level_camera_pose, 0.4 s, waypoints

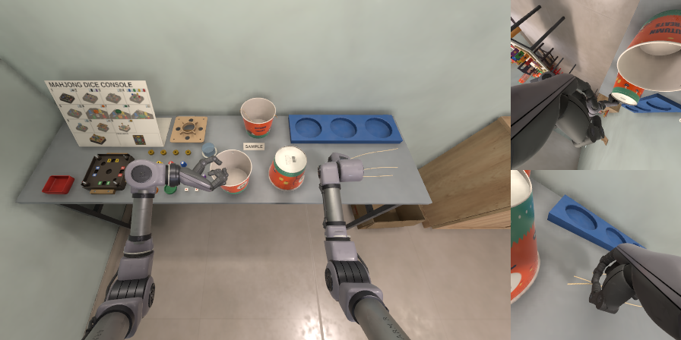R 322 742 394, 0 100 0, 31 0 95, 0, tips 16 40 108, 21 50 109, 5 45 62, -12 43 56, -28 40 51. L -95 522 295, 74 3 67, -52 -61 60, 5, tips 16 -32 108, 22 -60 109, 5 -43 74, -11 -41 66, -27 -37 59. Base. Head 0 62. Camera 1596, 0 88 47, 100 0 0
R580686348500600500531500595000t500500500i500500500m500500500r500500500l500500500 L476630324574503567448439560005t500500500i500500500m500500500r500500500l500500500 B500500500 E500500

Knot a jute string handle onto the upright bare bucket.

R555663359472596495505507600000t501506497i500494496m500500501 L476631324574503567448439560005i500499500
